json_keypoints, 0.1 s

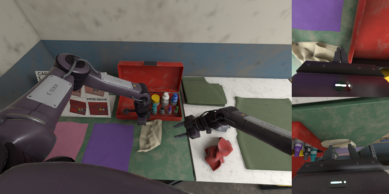R 457 -55 72, -19 68 -71, -96 -26 0, 50. L 473 150 30, 0 0 -100, 97 25 0, 2. Base. Head 17 52. Camera 129 22 759, 59 18 -79, 30 -96 0
{"right": {"points": [479.3, -137.3, 156.6, 490.6, -46.0, 72.1, 423.3, -64.4, 72.0]}, "left": {"points": [472.9, 149.8, 150.4, 483.3, 152.4, 30.3, 462.2, 146.9, 30.4]}, "base": [0.0, 0.0, 0.000], "head": [0.300, 0.902]}

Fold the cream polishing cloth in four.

{"right": {"points": [479.3, -137.5, 156.6, 495.4, -44.8, 72.0, 418.5, -65.9, 71.9]}, "left": {"points": [469.4, 147.0, 162.6, 479.1, 149.5, 42.6, 459.7, 144.4, 42.6]}, "base": [-0.1, 0.0, 0.000], "head": [0.301, 0.902]}
